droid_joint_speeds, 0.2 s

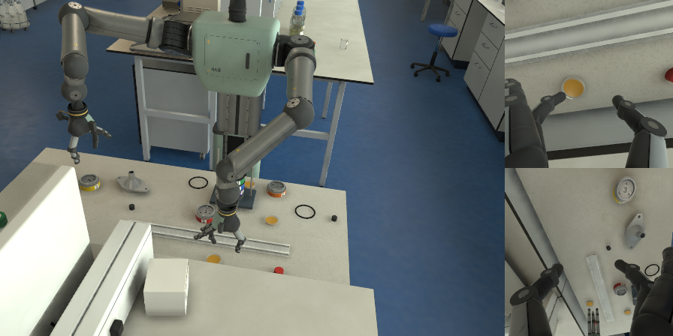R joints 125 63 -134 104 -76 12 -44, 482 -429 308, -2 0 -100, -98 18 2, 79, tips 0 -49 145, 23 102 129, 0 48 147, -23 102 129. L joints 81 11 -116 64 -61 4 43, 585 91 85, -1 0 -100, 23 97 0, 72, tips 0 46 145, 23 -100 132, 0 -43 146, -23 -101 130. Torso joints 883. Base. Camera 1623 281 1162, -81 -9 -58, -16 98 7

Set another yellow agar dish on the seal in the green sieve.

[0.00, 0.00, 0.00, 0.01, 0.00, 0.00, 0.01, 0.37, 0.000, 0.000, 0.000, 0.000, 0.000, 0.000, 0.000, 0.000, 0.000, 0.000, 0.000, 0.000, -0.27, -0.45, 0.00, -0.74, 0.05, 0.09, 0.09, 0.43, 0.000, 0.000, 0.000, 0.000, 0.000, 0.000, 0.000, 0.000, 0.000, 0.000, 0.000, 0.000, 0.000, 0.000, 0.000, 0.00]
